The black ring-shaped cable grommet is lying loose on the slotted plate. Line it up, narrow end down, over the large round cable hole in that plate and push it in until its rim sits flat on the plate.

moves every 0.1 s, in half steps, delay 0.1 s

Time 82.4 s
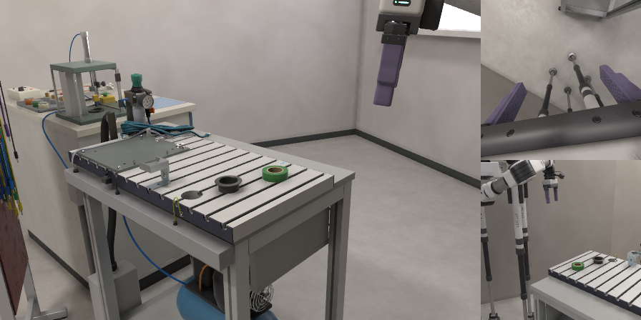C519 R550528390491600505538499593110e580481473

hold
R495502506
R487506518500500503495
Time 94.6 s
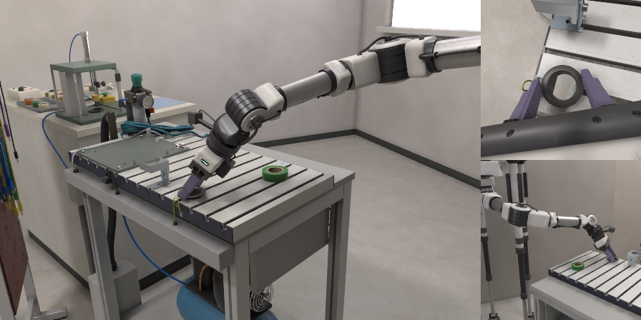C519 R471593459444580519532500595064e585528485

hold
hold
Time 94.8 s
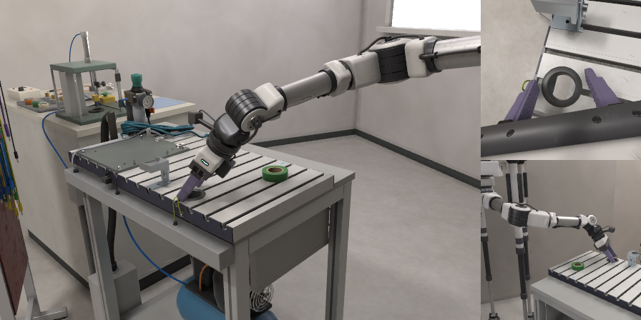C519 R471593459444580519532500595069e585528485

hold
R498490499
R498482499500500500477
R500484497
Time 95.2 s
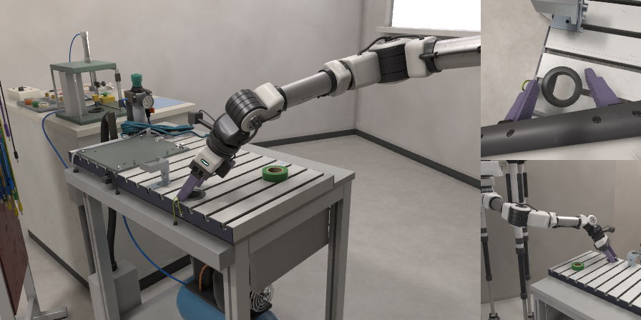C519 R471592459444580519532500595069e585528485

hold
R500498500
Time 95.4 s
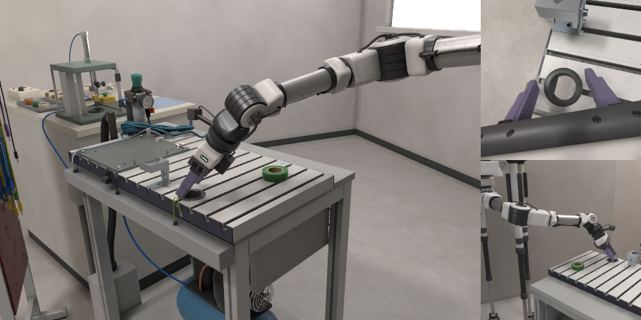C519 R471590459444580519532500595069e585527485

hold
hold
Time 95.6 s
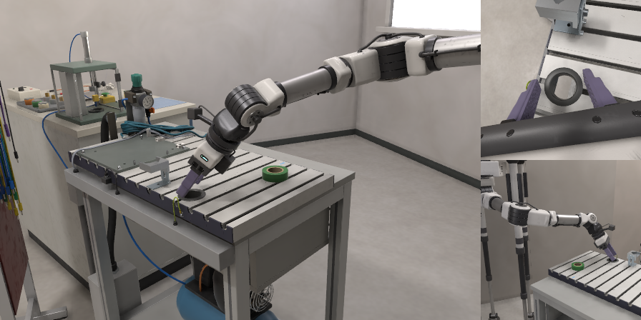C519 R471590459444580519532500595057e585527485

hold
R500506500
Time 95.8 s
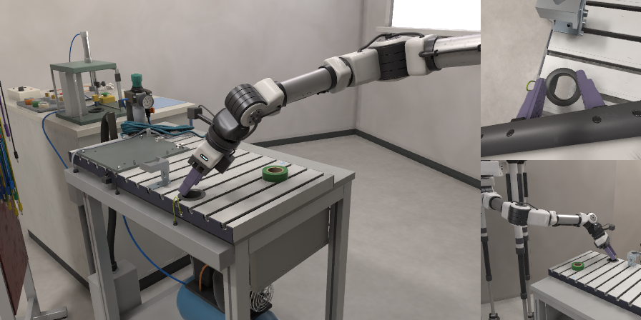C519 R471590459444580519532500595046e585526485

R500510500
R500514500
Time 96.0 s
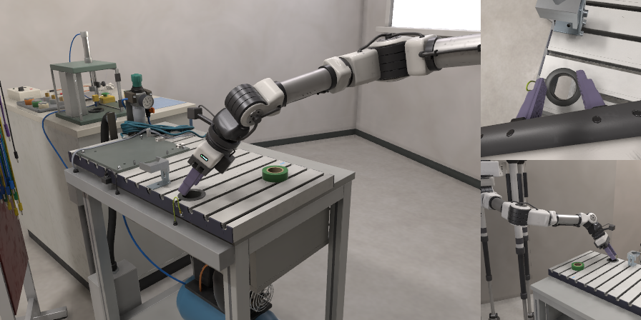C519 R471590459444580519532500595046e585527485

R500514500
R500514500
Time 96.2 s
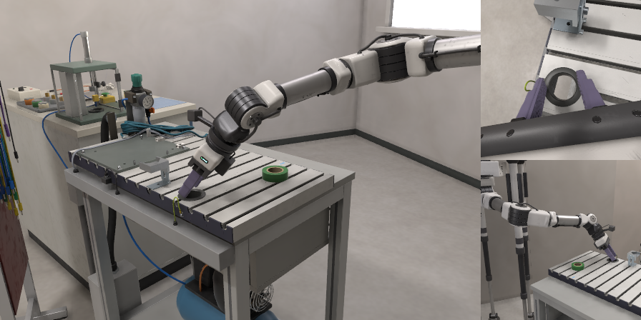C519 R471592459444580519532500595046e585527485

R500512500
hold
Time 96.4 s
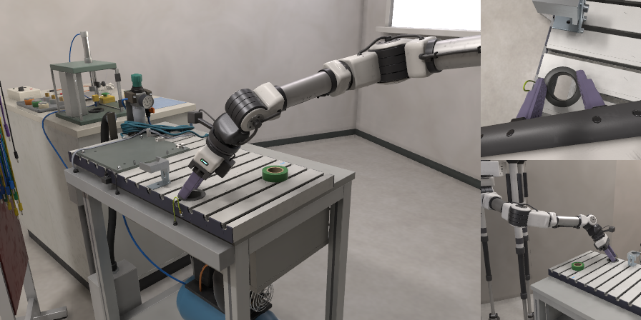C519 R470592459443580519532500595046e585528485

hold
R500500500
R503486500500500497522
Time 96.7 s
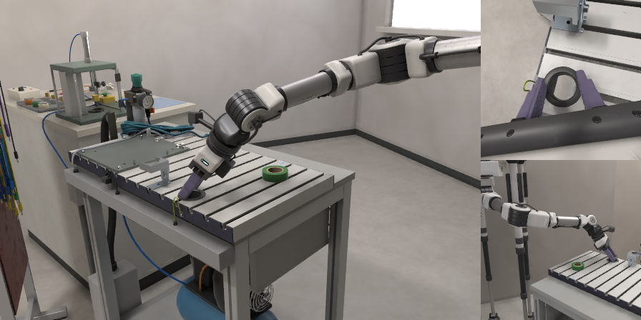C519 R470593459443580519532500595046e585528485

R510456497
R519430494500500500540
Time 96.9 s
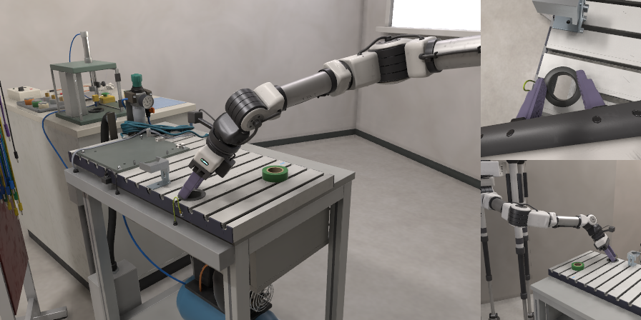C519 R471592459444580519532500595046e585527485

R531416488500500500540
R543418485500500500540e525450526
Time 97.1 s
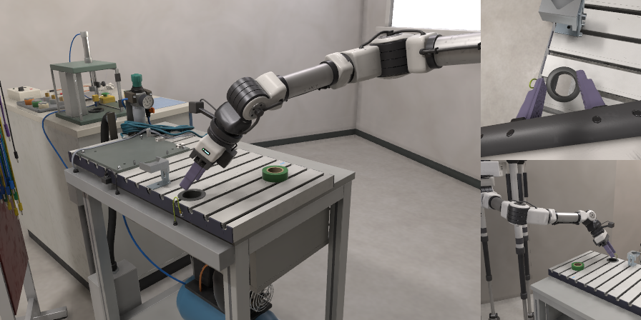C519 R472585458444580519532500595046e586524487

R545430483500500500540
R542446487500500500540
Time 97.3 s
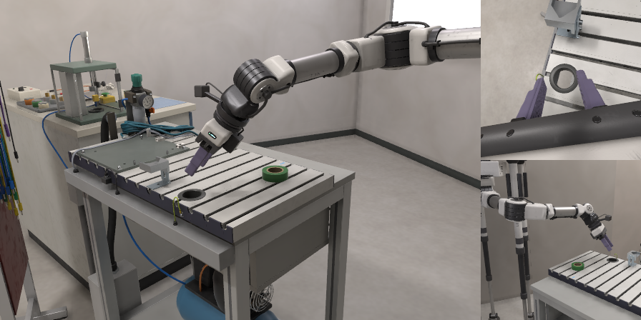C519 R476576457444580519532500595046e589519489

R530466490500500500539
R520480493
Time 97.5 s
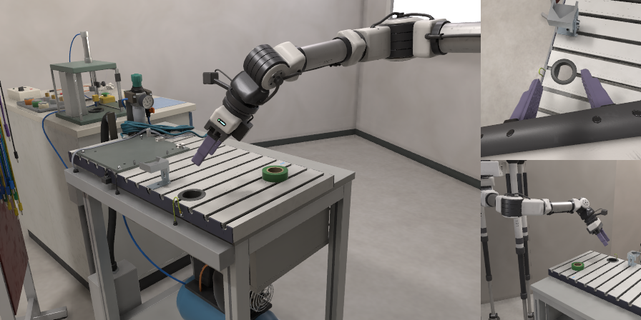C519 R481571455443580519532500595066e591516491

R511492496
hold
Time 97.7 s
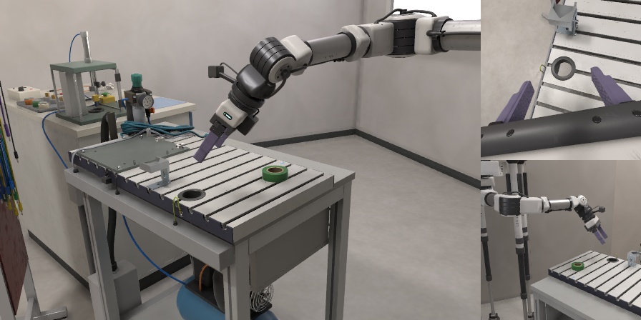C519 R483568455443580519532500595090e592515492

hold
hold
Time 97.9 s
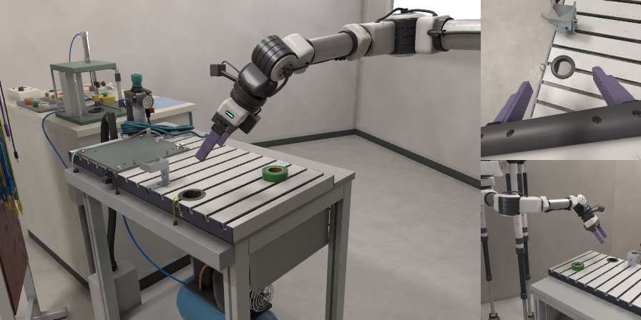C519 R484568454443580519532500595090e593514493

hold
hold
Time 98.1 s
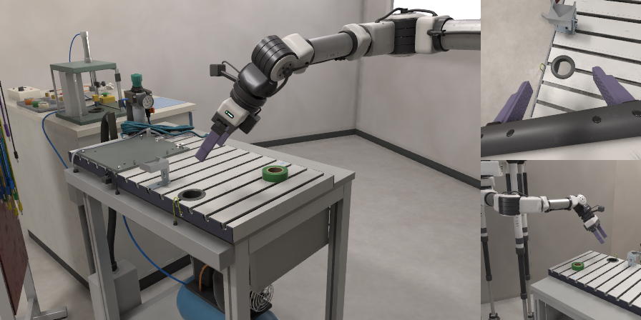C519 R484568454443580519532500595090e593514493

hold
hold
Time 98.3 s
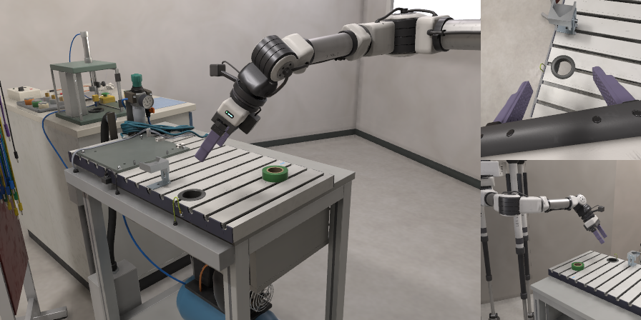C519 R484568454443580519532500595090e593514493

hold
hold
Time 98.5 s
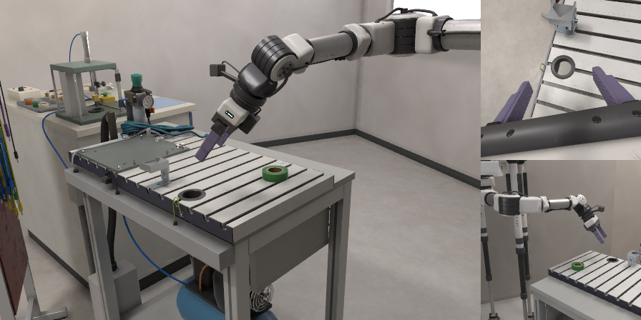C519 R484568454443580519532500595090e593514493

done
